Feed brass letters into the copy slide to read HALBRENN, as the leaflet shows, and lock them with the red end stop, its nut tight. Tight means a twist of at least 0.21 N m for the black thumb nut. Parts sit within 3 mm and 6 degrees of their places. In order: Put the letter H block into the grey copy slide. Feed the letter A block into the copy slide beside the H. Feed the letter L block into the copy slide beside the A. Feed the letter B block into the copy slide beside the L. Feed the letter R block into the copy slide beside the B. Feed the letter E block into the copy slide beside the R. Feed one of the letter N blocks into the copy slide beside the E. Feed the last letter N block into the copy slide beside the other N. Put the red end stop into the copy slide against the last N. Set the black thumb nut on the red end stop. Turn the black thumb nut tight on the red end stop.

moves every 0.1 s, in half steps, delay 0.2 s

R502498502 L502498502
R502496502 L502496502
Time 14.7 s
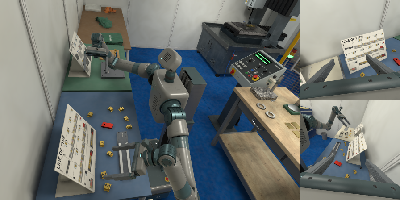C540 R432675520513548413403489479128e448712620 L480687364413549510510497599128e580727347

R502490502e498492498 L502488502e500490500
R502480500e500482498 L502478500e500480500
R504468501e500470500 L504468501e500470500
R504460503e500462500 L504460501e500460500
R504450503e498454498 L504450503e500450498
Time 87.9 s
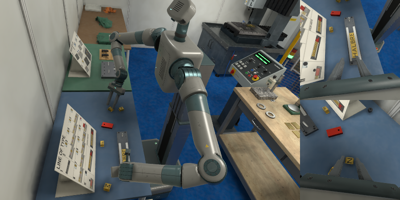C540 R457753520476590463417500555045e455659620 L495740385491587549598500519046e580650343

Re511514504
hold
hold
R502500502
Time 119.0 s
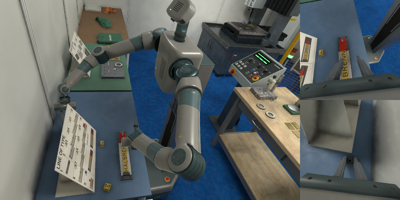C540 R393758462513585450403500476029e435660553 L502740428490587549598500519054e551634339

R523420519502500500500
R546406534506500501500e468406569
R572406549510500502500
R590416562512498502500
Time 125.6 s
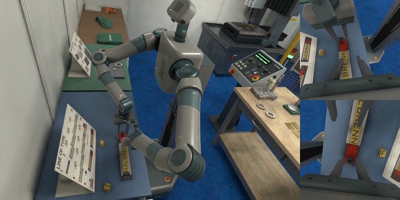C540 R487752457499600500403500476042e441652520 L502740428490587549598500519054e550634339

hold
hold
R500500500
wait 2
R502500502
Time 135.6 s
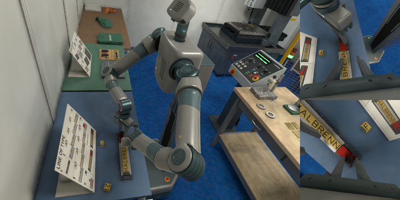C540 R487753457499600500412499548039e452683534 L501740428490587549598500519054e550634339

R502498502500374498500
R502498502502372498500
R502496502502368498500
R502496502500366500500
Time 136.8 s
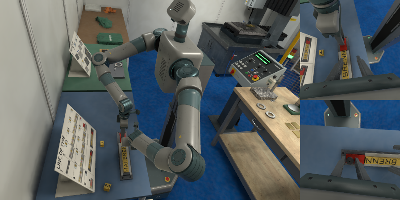C540 R487753457499600500531500405039e441652519 L502740428490587549598500519054e550634339

R502498502502408500500
R502498502502450500500
hold
hold
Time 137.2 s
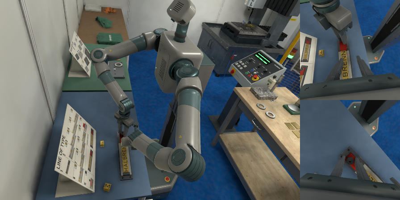C540 R487753457499600500579501439039e441645515 L502740428490587549598500519054e550634339

hold
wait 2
R502498502498500500475
hold
hold
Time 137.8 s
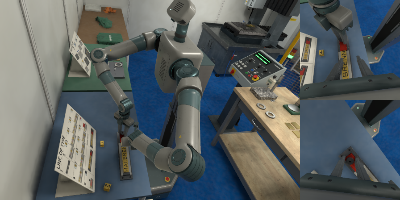C540 R487753457499600500580501440039e441645515 L502740428490587549598500519054e550634339

hold
R502498502500520500500
R502498502500560500500
R502498502500598500500
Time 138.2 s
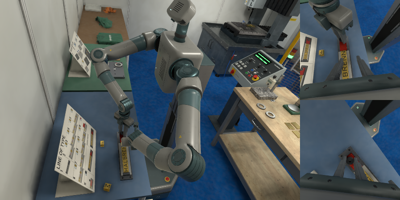C540 R487753457499600500580500440029e440645515 L502740428490587549598500519054e550634339

R502498502500620500500
R502498502498626500500
R502498502498626500500
R502498502498626500500
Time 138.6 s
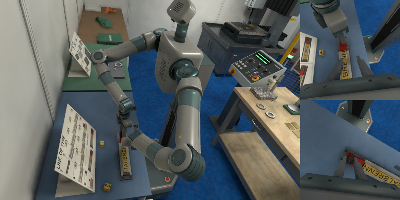C540 R488753457499600500535501406029e441653520 L501740428490587549598500519054e550634339

R502498502498628500500
R501498504498628500500
R501498504498628500500
R501498504498626500500
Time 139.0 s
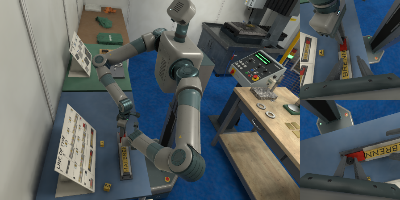C540 R487753457499600500460500408029e443663526 L501740428490587549598500519054e550634339

R501498504500626500500
R502498502498626500500
R502498502498628500500e528554524
R502498502498628500500
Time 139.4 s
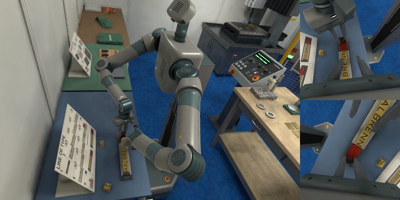C540 R487753457499600500408499462028e447674531 L502740428490587549598500519054e550634339

R502498502498628500500
R501498504498626500500
R501498504498626500500
R501498504500628500500
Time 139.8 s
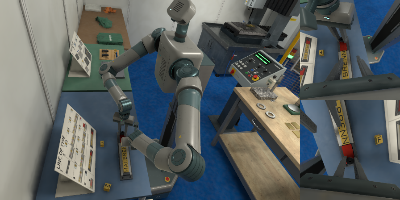C540 R487753457499600500407499537028e453684535 L501740428490587549598500519054e550634339

R502498502500628500500
R504498503500628500500
R504498503498626500500
R504498503498626500500
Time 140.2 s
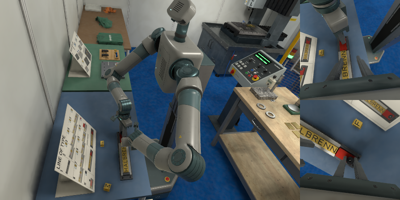C540 R487753457499600500459500591028e462695538 L502740428490587549598500519054e550634339

R502498502498624500500e546538503
R502498502498624500500
R502496502498624500500
R502496502498610500500e558538497
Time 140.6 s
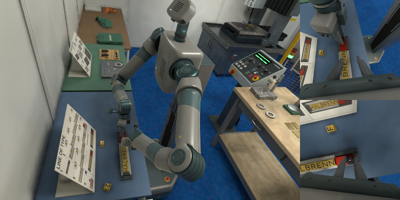C540 R487753457499600500533500594028e472703539 L502740428490587549598500519054e550634339

R502496502500570500500
R502496502500532500500
hold
hold
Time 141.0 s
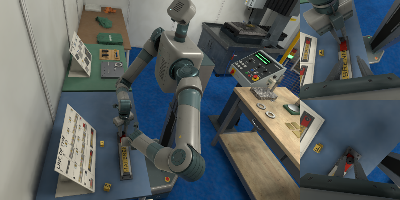C540 R487753457500600500579500561028e479708539 L502740428490587549598500519054e550634339

hold
R502496502500500500511
hold
hold
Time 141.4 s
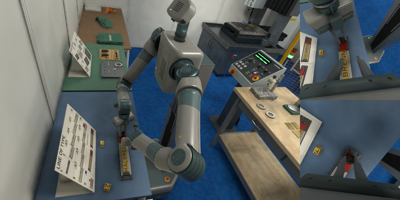C540 R487753457500600500580500559030e479708539 L501740428490587549598500519054e550634339

hold
R502500502500484500500
R502500502500442500500
R502500502500404500500
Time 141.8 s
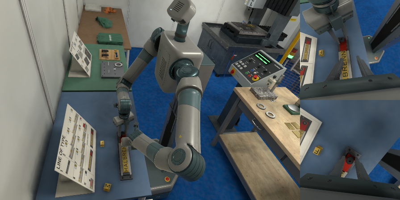C540 R487753457500600500580500560039e479708539 L502740428490587549598500519054e550634339

R502500502500378500500
R502500502500372500500
R501498504500370500500
R501498504500370498500
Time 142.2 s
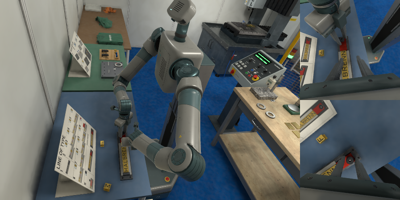C540 R487753457499600500536500593039e468700538 L501740428490587549598500519054e550634339

R502498502500370498500
R502498502500370498500
R502498502500370498500
R502496502500370500500
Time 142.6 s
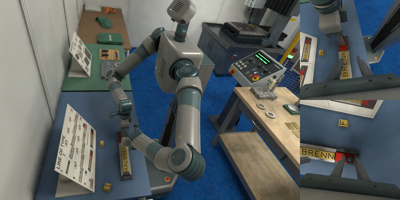C540 R487753457499600500459499591039e457689536 L502740428490587549598500519054e550634339

R502498502500372500500
R502498502500372500500
R502498502500370498500
R502498502502370498500
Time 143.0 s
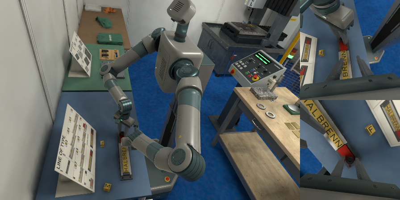C540 R487753457499600500407499536039e449678532 L501740428490587549598500519054e550634339

R502498502502370498500
R502498502500370500500
R502496502500370500500
R502496502500370500500
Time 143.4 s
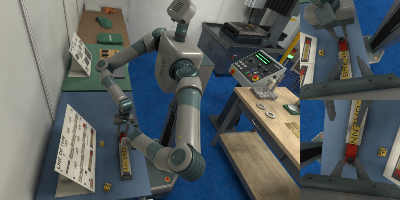C540 R487753457499600500409499459039e444667527 L502740428490587549598500519054e550634339

R502496502502370500500
R501498504502370498500
R502498502502370498500
R502498502500370498500
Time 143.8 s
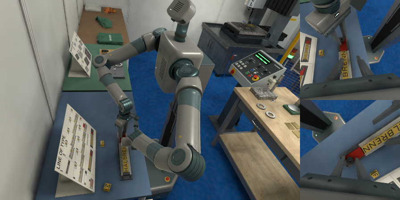C540 R487753457499600500465499406039e441656522 L502740428490587549598500519054e550634339

R500498502500370500500
R502498502500370500500e499442461
R502498502500370500500
R502498502502386500500
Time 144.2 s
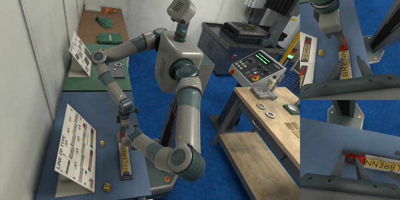C540 R487753457499600500541500409039e441647516 L501740428490587549598500519054e550634339

R502498502500428500500
R502498502500466500500
hold
hold
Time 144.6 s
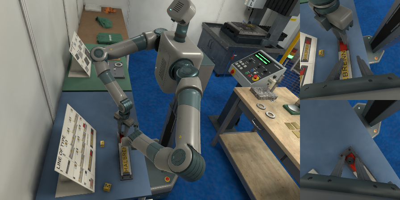C540 R487753457499600500586500448039e441641512 L502740428490587549598500519054e550634339

hold
R502498502500502500476
hold
hold
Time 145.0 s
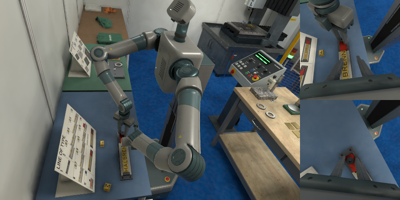C540 R487753457500600500587500450038e441640512 L501740428490587549598500519054e550634339

hold
R502498502500516500500e500522512
R502498502500558500500e497554534
R502498502500598500500
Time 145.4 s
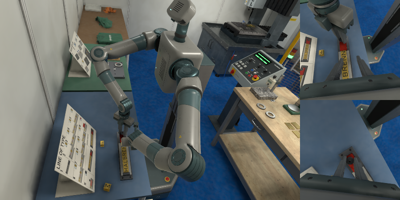C540 R487753457500600500586500448029e441641512 L502740428490587549598500519054e550634339

R502498502498622500500
R502498502498630500500
R502498502498632500500
R502498502498632500500
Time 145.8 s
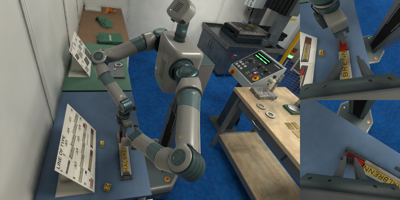C540 R487753457499600500537500407029e441652519 L501740428490587549598500519054e550634339

R502498502498632500500
R502498502498632500500
R502498502498632500500
R501498504498632500500
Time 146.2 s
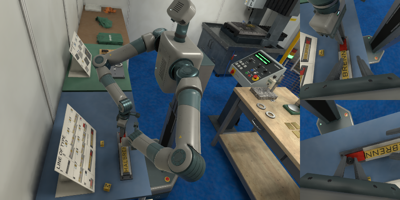C540 R487753457499600500459500409029e443663525 L502740428490587549598500519054e550634339

R501498504498632500500
R501498504500632500500
R501498504500628500500e525548519
R501498504500624500500
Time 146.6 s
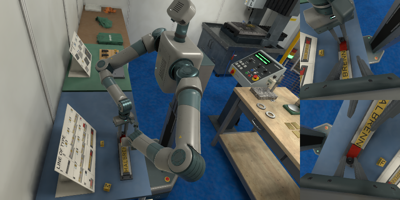C540 R487753457500600500406500466029e447674531 L502740428490587549598500519054e550634339

R501498504500626500500
R501498504500628500500
R501498504500632500500
R503498505500632500500
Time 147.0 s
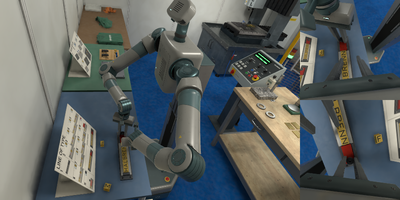C540 R487753457500600500409500540029e452683535 L502740428490587549598500519054e550634339

R503498505498632502500
R504498503498632502500
R504498503498632500500
R504498503498632500500
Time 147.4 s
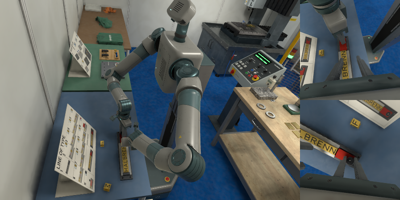C540 R487753457499600500465500594029e461694538 L501740428490587549598500519054e550634339

R504498503498632500500
R504496503498632500500
R504496503498632500500
R504496503498622500500
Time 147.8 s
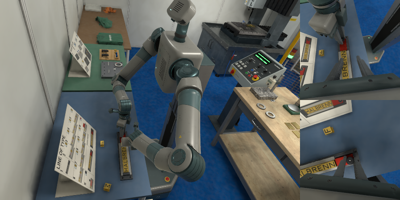C540 R487753457499600500543500590029e474705539 L502740428490587549598500519054e550634339

R504496503500584500500
hold
hold
hold
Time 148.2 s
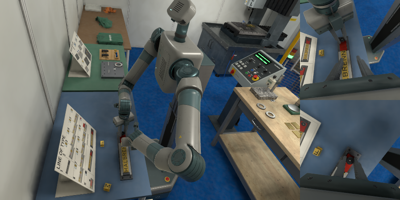C540 R487753457499600500585500553028e485711539 L502740428490587549598500519054e550634339

hold
R502498502500500500500
hold
hold
hold
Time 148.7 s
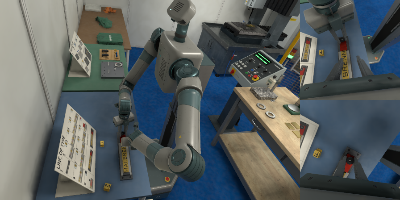C540 R487753457499600500586500552028e485711539 L502740428490587549598500519054e550634339

R502498502500498500511
hold
hold
hold
R502498500500494500500
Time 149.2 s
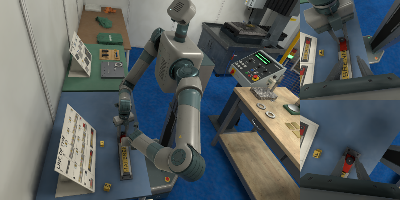C540 R487753458499600500585500552039e485711539 L502740428490587549598500519054e550634339

R502498500500460500500e451472501
R502498500500420500500e418450502
R502498502500388500500
R502498502500372498500
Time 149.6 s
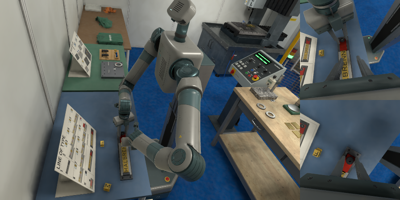C540 R487753457499600500578501562039e478708539 L502740428490587549598500519054e550634339

R502498502500368498500
R501498504500366498500
R503498505500368498500
R504498503500368498500
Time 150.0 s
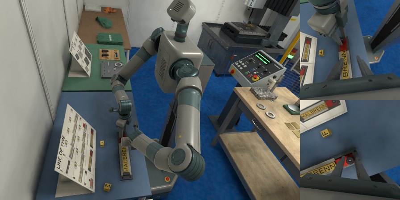C540 R487753457499600500514500599039e464697538 L501740428490587549598500519054e550634339

R502498502500368500500
R502498502500368500500
R502498502500368498500
R502498502500370498500
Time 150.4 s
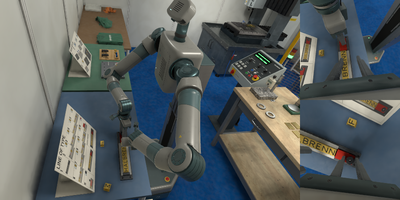C540 R487753457499600500439499579039e454686535 L502740428490587549598500519054e550634339

R500498502500372498500e467448481
R502498502500376500500
R502498502500376500500
R502496502500374500500
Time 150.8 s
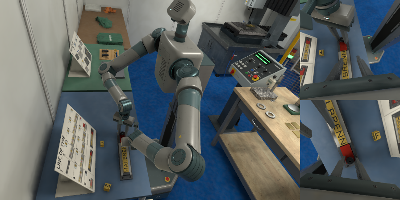C540 R487754457499600500401499513039e448676532 L502740428490587549598500519054e550634339

R502496502502370498500
R502498502502368498500
R502498502502368500500
R502498502500368500500
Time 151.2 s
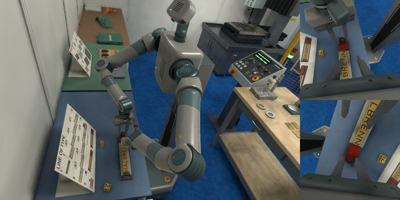C540 R487753457499600500420499440039e444665527 L502740428490587549598500519054e550634339

R502498502500368500500
R502498502500368498500
R502498502502368500500
R499498504502368500500
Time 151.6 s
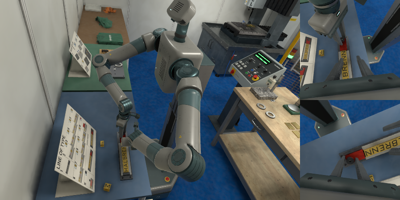C540 R487753457499600500487499401039e441655521 L502740428490587549598500519054e550634339

R502498502502368500500
R502498502500370500500
R502498502500396500500
R501498504500438500500
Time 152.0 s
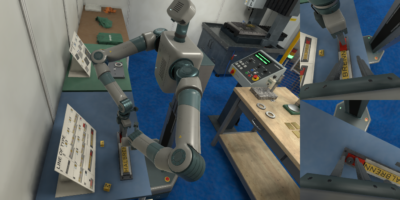C540 R487753457499600500562500422039e441645515 L502740428490587549598500519054e550634339

hold
hold
hold
R502498500500502500475
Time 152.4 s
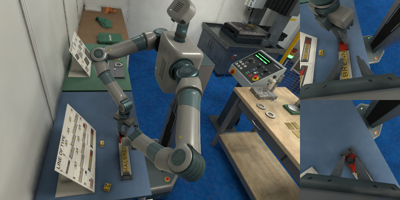C540 R487753457499600500586500450039e441642513 L502740428490587549598500519054e550634339

hold
R502498502
R502498502500500500500
hold
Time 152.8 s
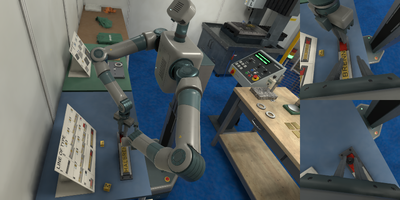C540 R487753457499600500586500449029e441643513 L502740428490587549598500519054e550634339

R502498502500526500500e500534520
R502498502500568500500
R502498502500604500500e502568543
R502498502498622500500
R502498502498628500500
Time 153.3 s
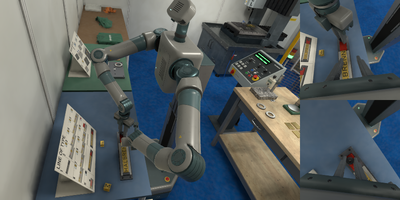C540 R487753457499600500572501431029e441649518 L501740428490587549598500519054e550634339

R502498502498628500500
R502498502498628500500
R502498502498628500500
R502498502498628500500
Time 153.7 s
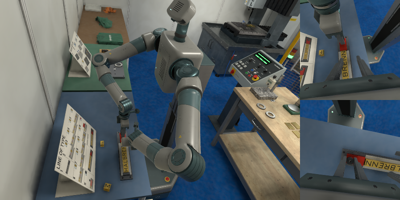C540 R487753457499600500505500400029e442660524 L502740428490587549598500519054e550634339

R502498502498628500500
R501498504498626500500
R501498504498626500500
R501498504498626500500e520546520
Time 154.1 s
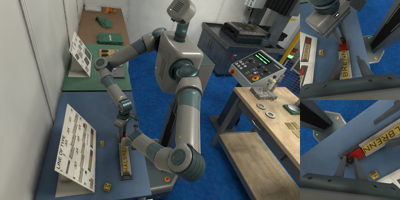C540 R487753457500600500434500425029e446671529 L502740428490587549598500519054e550634339

R501498504500624500500
R501498504500624500500
R501498504500624500500
R501498504500626500500
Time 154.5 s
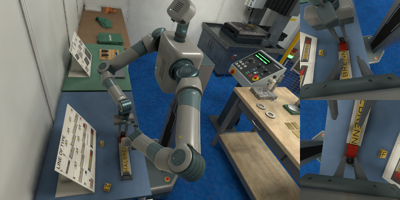C540 R487754457500600500400500491028e450679533 L502740428490587549598500519054e550634339

R501498504500628500500
R503498505500628500500
R503496505500628500500
R503496505500626500500
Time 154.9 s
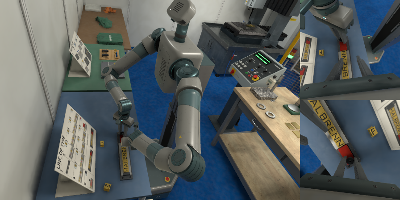C540 R487754457500600500422500563028e457690537 L502740428490587549598500519054e550634339

R504496503500626500500
R504496503500626500500
R504496503500624500500e548538503
R504496503498624502500e533524500
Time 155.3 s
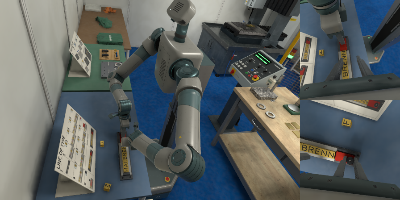C540 R487754457500600500487500599028e468700539 L501740428490587549598500519054e550634339

R504496503498624502500
R504496503498626502500
R504496503498628500500
R504496503500608500500
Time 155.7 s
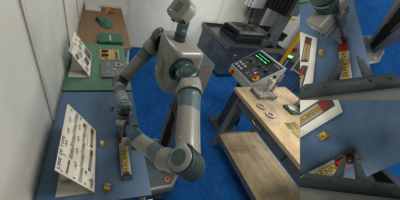C540 R487754457499600500559500581029e476706539 L501740428490587549598500519054e550634339

R502496502500568500500
hold
hold
hold
